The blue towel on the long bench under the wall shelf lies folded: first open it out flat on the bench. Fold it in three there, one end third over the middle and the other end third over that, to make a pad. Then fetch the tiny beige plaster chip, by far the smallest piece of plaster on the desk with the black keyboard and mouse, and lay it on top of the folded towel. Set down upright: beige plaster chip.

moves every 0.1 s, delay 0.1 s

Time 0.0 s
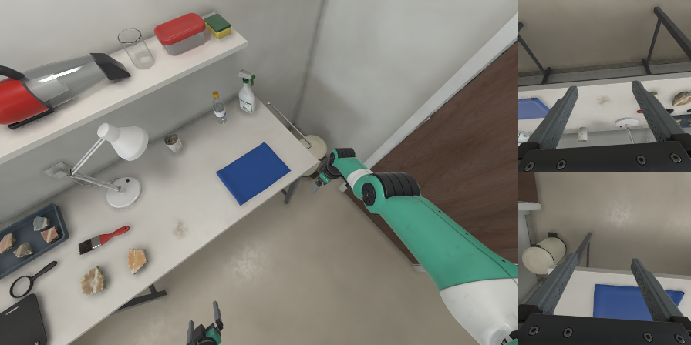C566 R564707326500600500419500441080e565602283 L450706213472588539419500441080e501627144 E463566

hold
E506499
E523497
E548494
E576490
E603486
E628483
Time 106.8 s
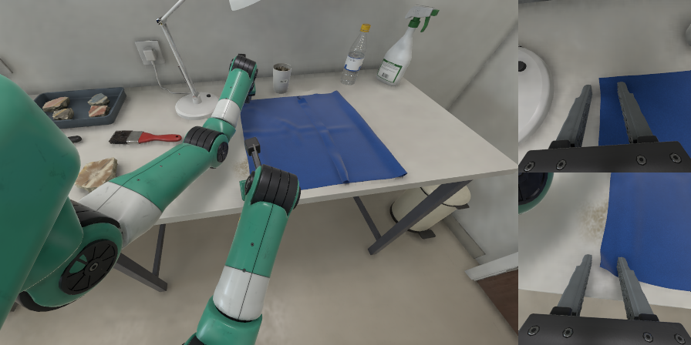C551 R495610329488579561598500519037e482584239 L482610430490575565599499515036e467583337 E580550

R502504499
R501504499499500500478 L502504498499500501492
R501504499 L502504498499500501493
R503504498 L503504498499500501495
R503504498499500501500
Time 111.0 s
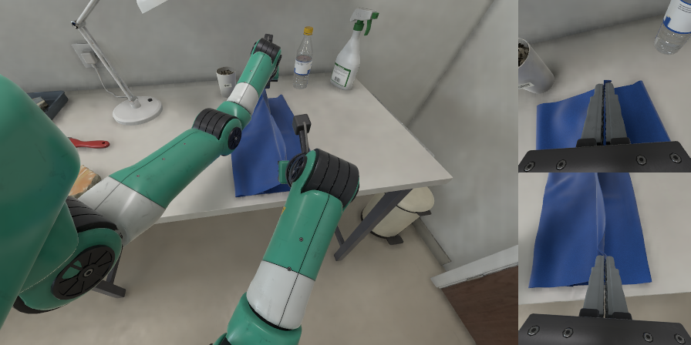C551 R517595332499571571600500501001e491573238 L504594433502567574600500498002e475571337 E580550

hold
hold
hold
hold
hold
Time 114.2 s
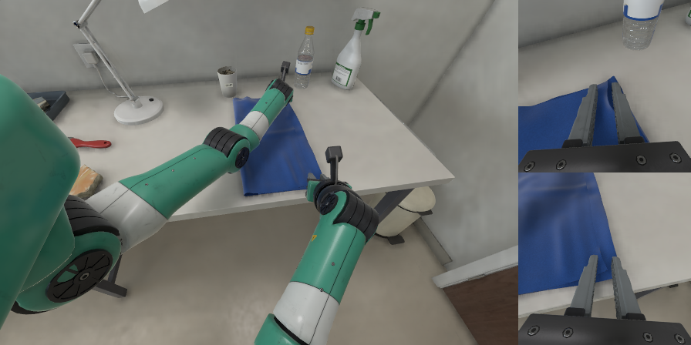C551 R536607334510561579599500487019e497576234 L521607435514550585599500484020e480581332 E580550

R510495501505503499517 L511495501505502499517
R507489502503501500500 L507489501502501500500
R502482501500500501500 L502481499497500500500
R497476500497499501500 L497474495492499501500
R491475498495498500500 L491474491488497502500
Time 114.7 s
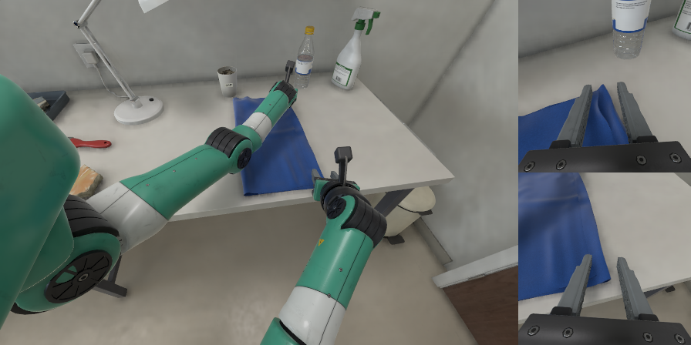C551 R540603334513556582599500484036e498575234 L525603436516546587598500482037e481579331 E580550

R481477496492496501500 L482478484487496502500
R473482494490494501500 L475484479488495502500
R470489494492494501500 L473491478490495502500
R475495494494495500500 L476497481492496501500
R484499496 L485499488
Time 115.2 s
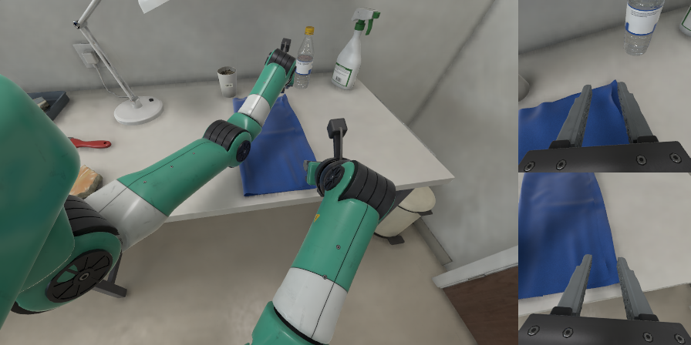C551 R531593332507565576600500491036e496569236 L517593428510561578599500488037e480577333 E580550

R493499498499498500500
hold
R501501500 L500501500
hold
hold
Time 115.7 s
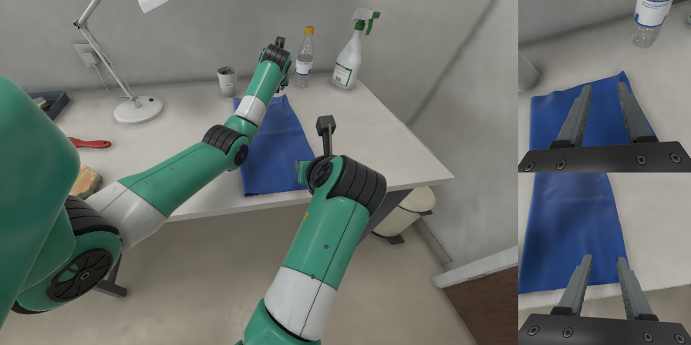C551 R527593331505567574600500494036e495571237 L513593425508564576599500489037e479579333 E580550

E499500
E491499
E475499
E453498
E429498
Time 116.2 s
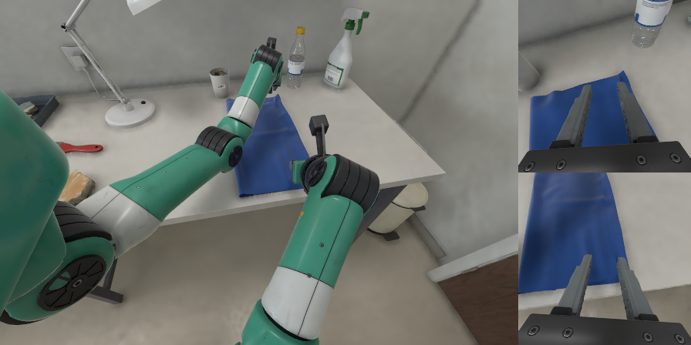C550 R522593333501567574600500499036e495571237 L502593426504564576600500495037e474579331 E577550

E406497
E384497
E364496
E347495
E334495
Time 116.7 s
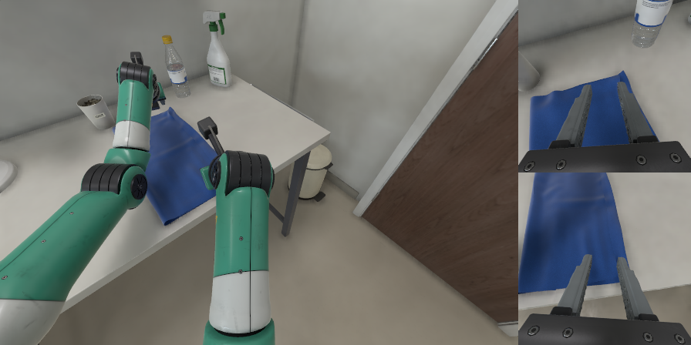C549 R463593330461567563585500552036e491571234 L397593399463564567587500549037e423580303 E545549

E323495
E316495
E313494
E313494
E317494
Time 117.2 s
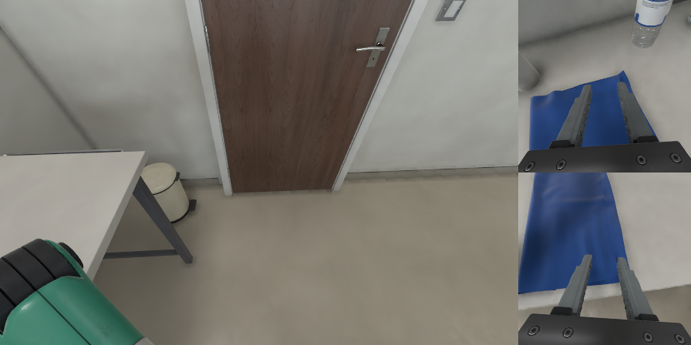C548 R395594259426567505506500600036e490572227 L301594246424564508511500599037e394580212 E490547

E325495
E336495
E350496
E368496
E388497
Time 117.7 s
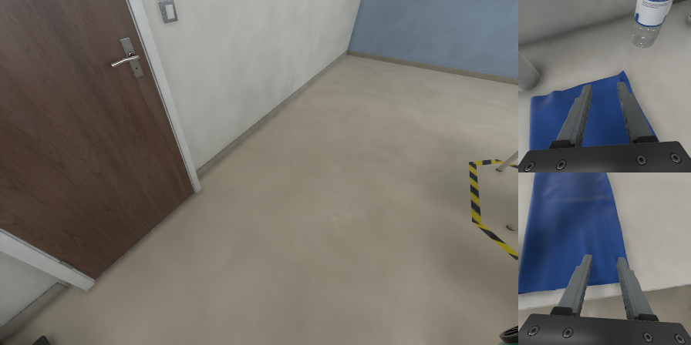C546 R410595168450567445426500567036e494572222 L362594086446564446429500570037e446581137 E439546

E410497
E433498
E458499
hold
hold
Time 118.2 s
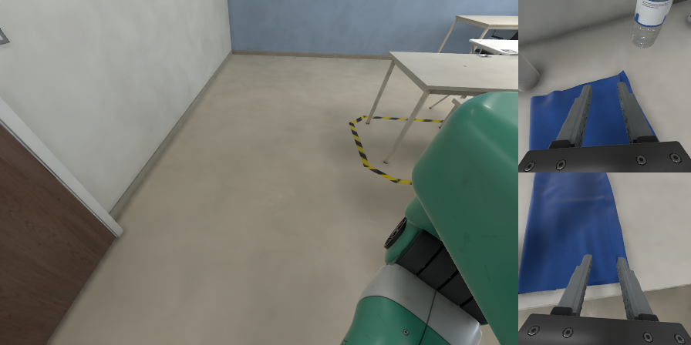C546 R442595138476567430405500532036e497572221 L431595044472564429407500536037e487581125 E415545

hold
hold
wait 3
B499498499
B497494497
B495488495
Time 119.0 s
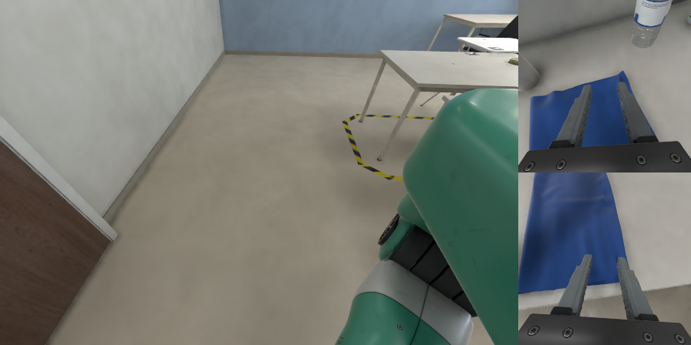C546 R443595137477567429405500530036e497572221 L434595043474564428406500534037e489581124 E414545

B493481493
B492475490
B490470487
B487465485
B485459483
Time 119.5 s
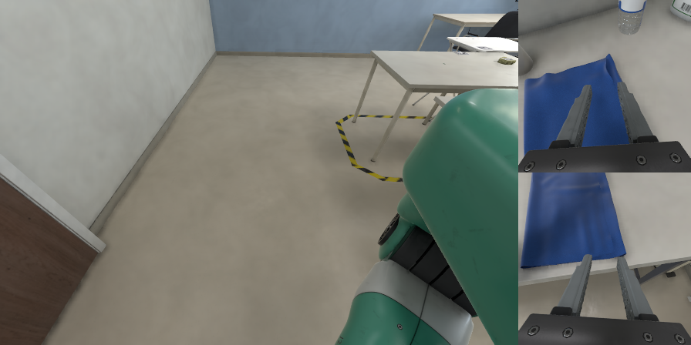C546 R443595137477567429405500530036e496572220 L434595043474564428406500534037e489581123 E414545

B483454481
B482450480
R500500501 B480446478
B478442476
B477439474
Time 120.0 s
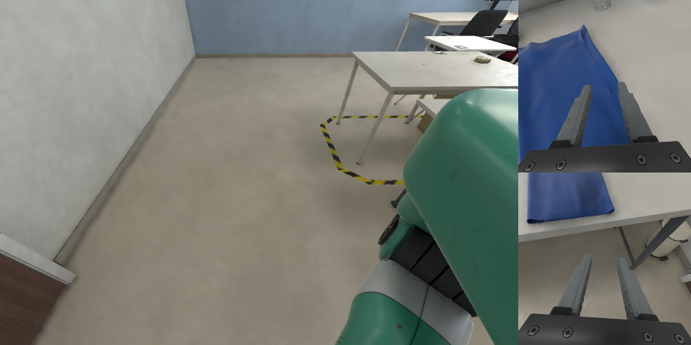C546 R443595137477567429405500530036e496572218 L434595043474564428406500534037e489581121 E414545

B476437474
B475434473
B474432472
B474431471
B474430470
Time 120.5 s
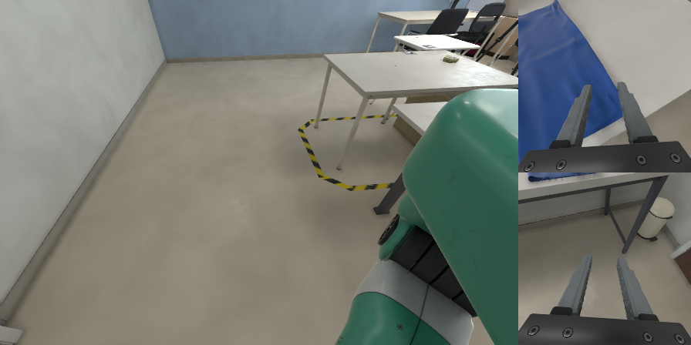C546 R443595137478567429405500530036e496572217 L434595043474564428406500534037e489581120 E414545

B474429470
B473429471
B473430471
B474431471
B475433472
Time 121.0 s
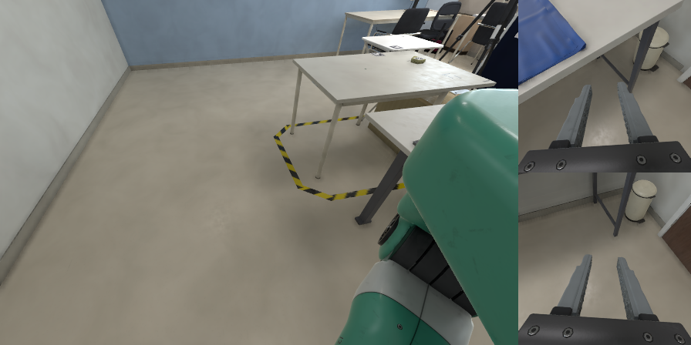C546 R443595137478567429405500530036e495572217 L434595043474564428406500534037e489581120 E414545

L499499500500500500500 B476435473
B477438474
B478441476
L500500499 B479445477
B481448478
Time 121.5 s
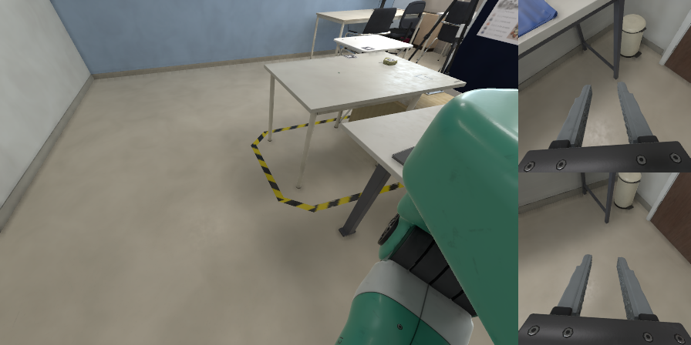C546 R443595137478567429405500530036e496572218 L434595043474565428406500534037e489581121 E414545

B483452480
B484457483
B486463485
B488468486
B490473488
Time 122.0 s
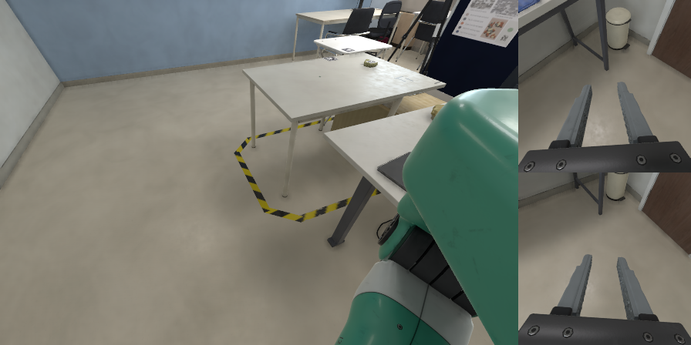C546 R443595137478567429405500530036e496572219 L434595043474565428406500534037e489581123 E414545

B493479491
B495485494
B497490496
hold
B499496499
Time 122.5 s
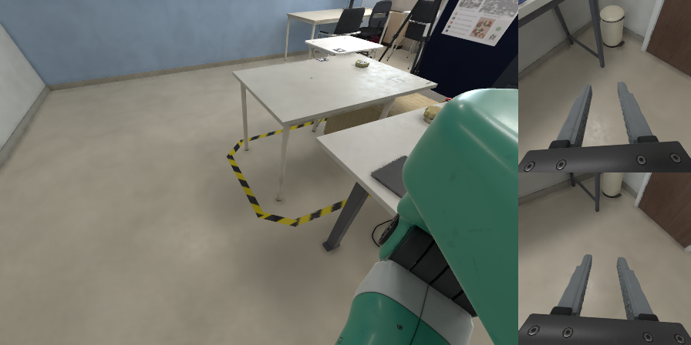C546 R443595137477567429405500530036e497572221 L434595043474564428406500534037e489581124 E414545

B498492497
B496485493
B494479490
B493472488
B491467486
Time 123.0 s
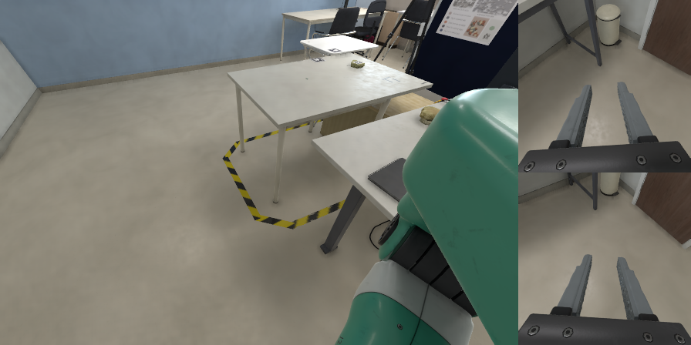C546 R443595137477567429405500530036e497572220 L434595043474565428406500534037e489581123 E414545

B490462484
B488457482
B487452480
B486447477
B485444475
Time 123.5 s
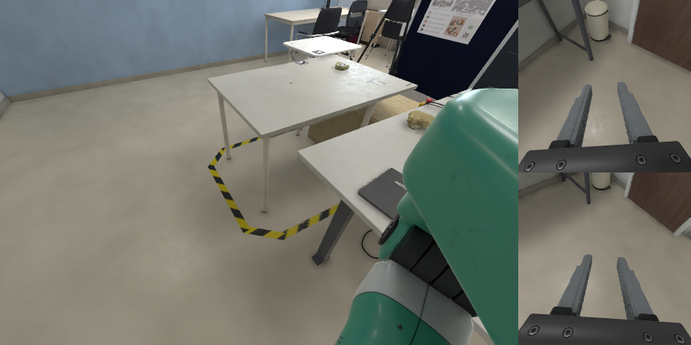C546 R443595137477567429405500530036e496572218 L434595043474565428406500534037e489581122 E414545

B484440474
B483437473
B481434472
B480432470
B480430469
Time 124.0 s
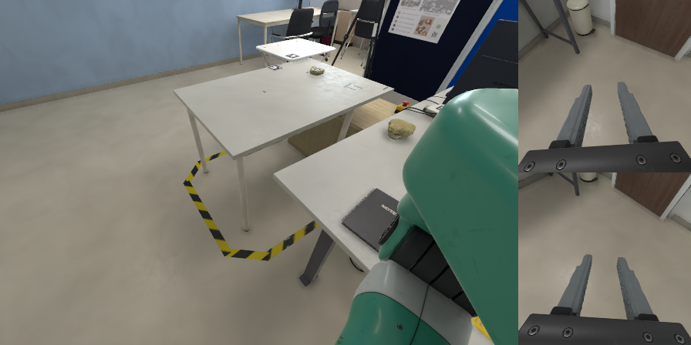C546 R443595137477567429405500530036e496572217 L434595043474565428406500534037e489581120 E414545

B480428469
B480427469
B480427468
B480427468
B480428469
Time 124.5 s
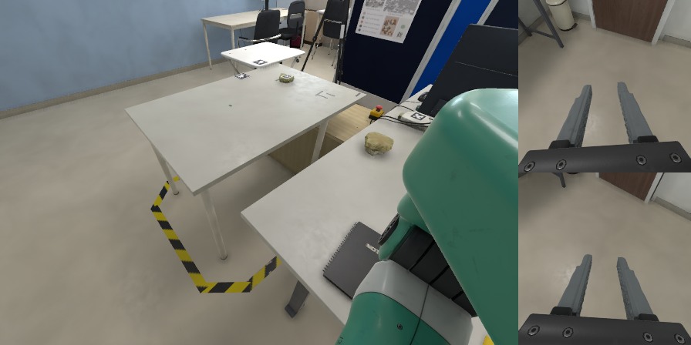C546 R443595137478567429405500530036e496572217 L434595043474565428406500534037e489581120 E414545

B480429470
B481431470
B481433471
B482436472
B483439473
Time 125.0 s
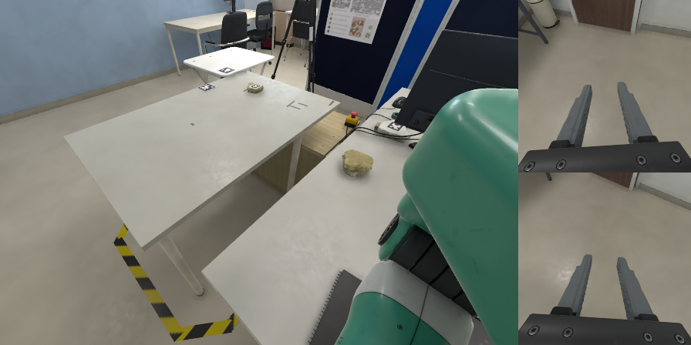C546 R443595137478567429405500530036e496572217 L434595043474565428406500534037e489581121 E414545

B484442475
B485445477
B487450478
B488455480
B489460482
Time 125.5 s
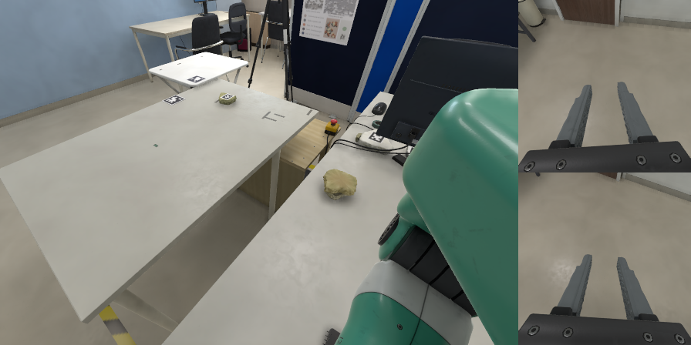C546 R443595137478567429405500530036e496572219 L434595043474565428406500534037e489581122 E414545

B491465485
B493471487
B494476490
B495482493
B497488495
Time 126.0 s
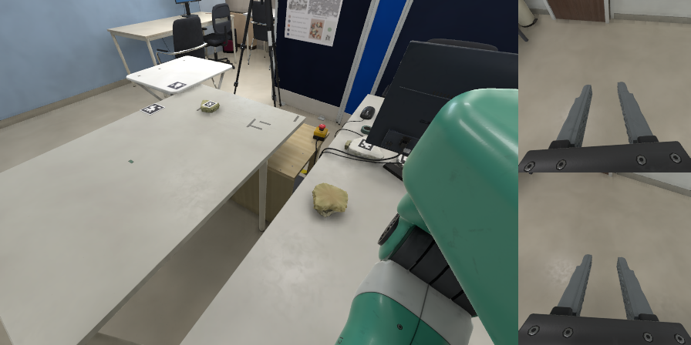C546 R443595137477567429405500530036e497572220 L434595043474564428406500534037e489581123 E414545

B499494497
hold
hold
hold
hold
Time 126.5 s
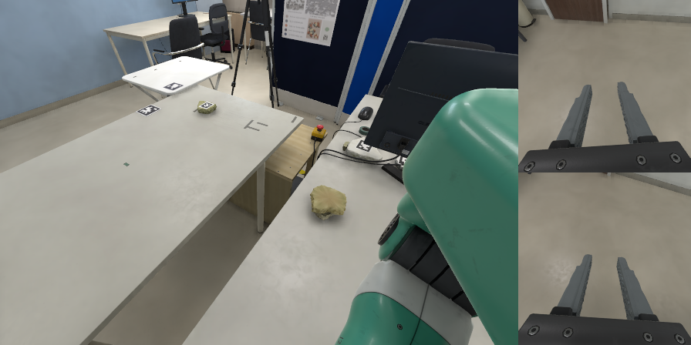C546 R443595137477567429405500530036e497572222 L434595043474564428406500534037e489581125 E414545

hold
hold
hold
R500499500 L500499500
R500495500e500495500 L500495500e500495500
R500488500e500488500 L500488500e500488500
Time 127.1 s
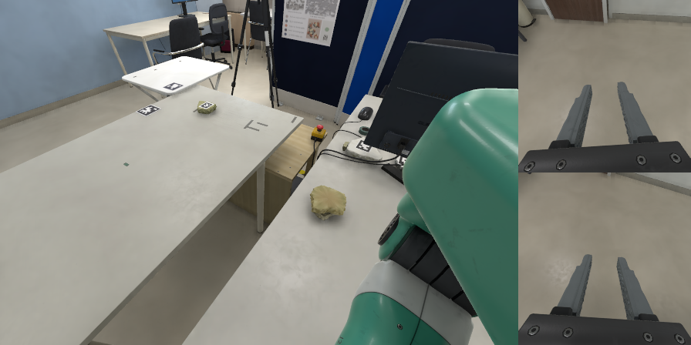C546 R443595137477567429405500530036e497572221 L434595043474564428406500534037e489581125 E414545

R500480500e500480500 L500480500e500480500
R500474500e500474500 L500474500e500474500
R500469500e500470500 L500469500e499470499
R500469500e500470500 L500469500e499470499
R500471500e500471500 L500471500e500472500
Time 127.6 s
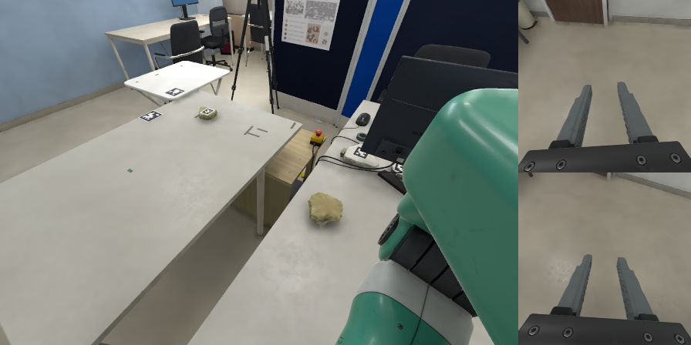C546 R443593137477567429405500530036e497573221 L434593043474564428406500534037e489582125 E414545

R500474500e500474500 L500474500e500474500
R500475500e500475500 L500475500e500475500
R500475500e500475500 L500475500e500475500
R500475500e500475500 L500475500e500475500
R500475500e500475500 L500476500e500475500
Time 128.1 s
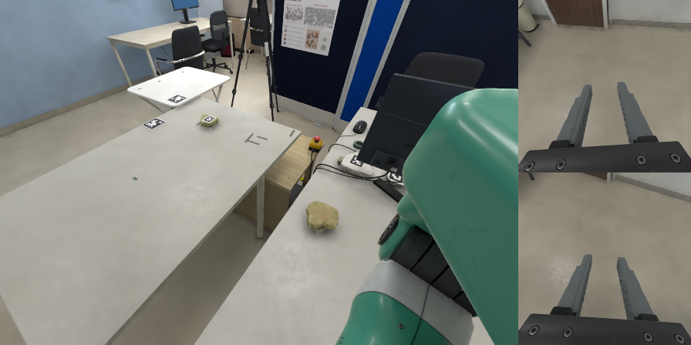C546 R443593137477567429405500530036e497572221 L434593043474564428406500534037e489581124 E414545

R500478500e500477500 L500478500e500477500
R500483500e500481500 L500483500e501480501
R500490500 L500490500
hold
hold
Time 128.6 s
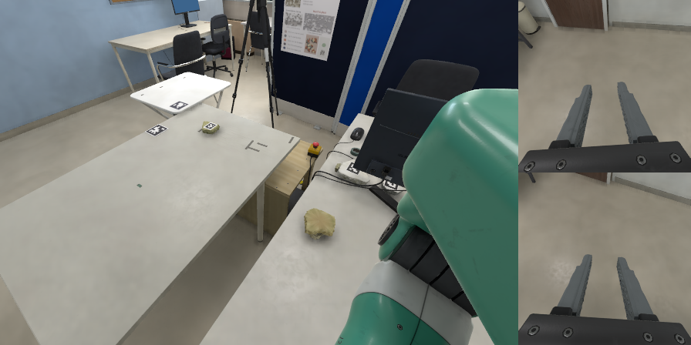C546 R443595137477567429405500530036e497573222 L434595043474564428406500534037e489581125 E414545

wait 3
R500500500
hold
R500502501500500499500
R501504501499499498500
R502506503498499496500
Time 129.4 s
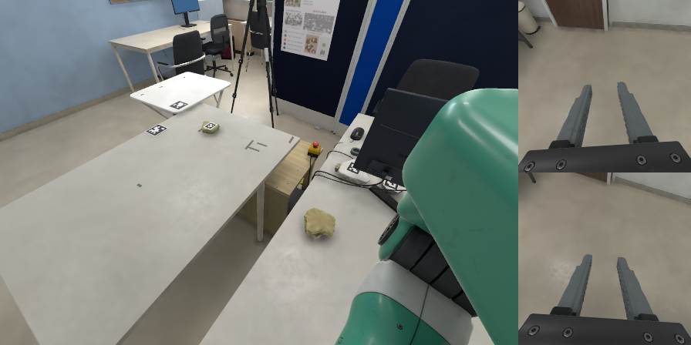C546 R443595137478567429405500530036e497572222 L434595043474564428406500534037e489581125 E414545

R504508503497498494500
R505509505496498493500
R506511506495497491500
R506512508495497490500
R507512509494497488500
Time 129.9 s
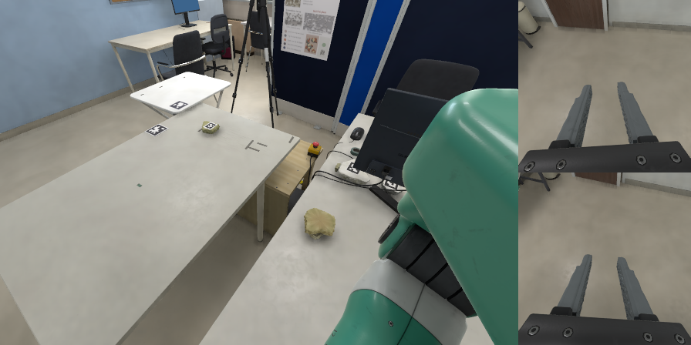C546 R445599139487565425404512527036e495577224 L434595043474565428406500534037e489581125 E414545

R508512510492496487500
R509511513490496486500
R510510515489496485500
R511507518488495483500
R512504520486495482500
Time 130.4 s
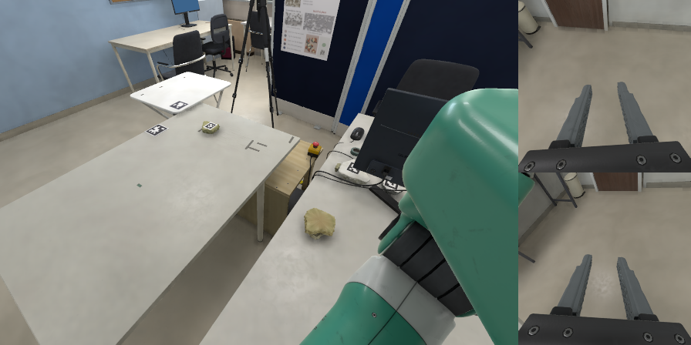C546 R449605145505554416409536518036e493585231 L434595043474565428406500534037e489581125 E414545

R511500524484495482500
R511496528482495482500
R510490533480495482500
R508485538477496482500
R507481544475496482500
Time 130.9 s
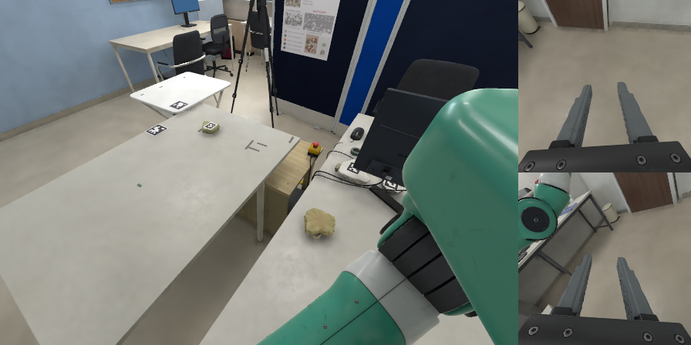C546 R454603158523524406422563497036e491597243 L434595043474565428406500534037e489581125 E414545

R506477551473496483500
R504473559470497484500
R502470567468498485500
R501468576466500486500
R502468586464501488500
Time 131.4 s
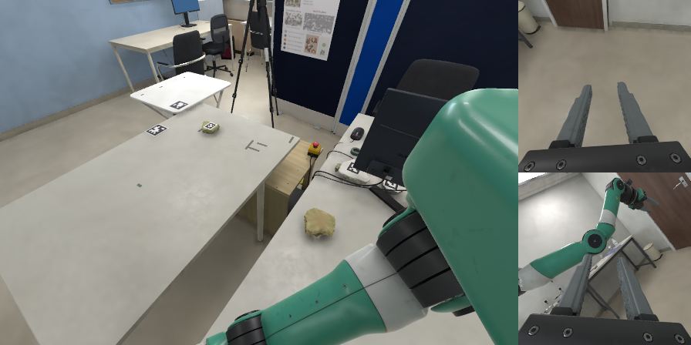C546 R457591184527473407441571462036e496611258 L434595043474565428406500534037e489581125 E414545

R504469596461502490500
R506473605459504492500
R509477614458506494500
R515484621457508496500
R523492628456510498500
